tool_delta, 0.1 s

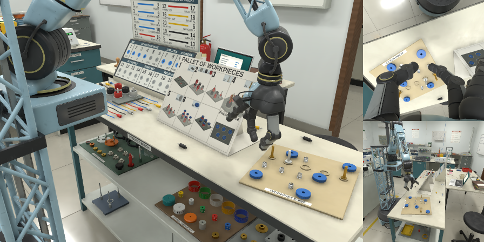R 221 428 828, -4 100 7, -36 -8 93, 24, tips 0 -25 176, 30 124 157, 0 22 178, -30 124 157. Base. Camera 566, 0 41 91, 100 1 0

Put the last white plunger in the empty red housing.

R431505503501498515501t500500500i500500500m500500500r500500500 B500500500
